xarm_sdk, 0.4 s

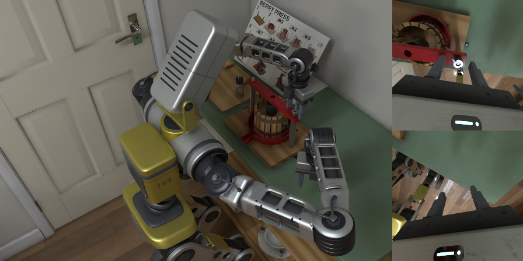R 331 -271 151, 0 0 -100, 69 -73 0, 58. L 462 -34 209, 0 0 -100, -7 -100 0, 56. Base. Camera -283 -771 1198, 31 62 -72, 85 -52 -9
right.set_servo_cartesian([330.7, -271.0, 151.2, -179.8, -0.1, 43.5])
right.set_gripper_position(451)
left.set_servo_cartesian([461.8, -33.5, 209.3, 180.0, -0.2, -4.0])
left.set_gripper_position(431)
base.move(0.0, 0.0, 0.0)

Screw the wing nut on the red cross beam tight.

right.set_servo_cartesian([330.3, -271.2, 150.9, -179.8, -0.1, 43.5])
left.set_servo_cartesian([461.5, -33.8, 207.9, 179.9, 0.0, 46.1])
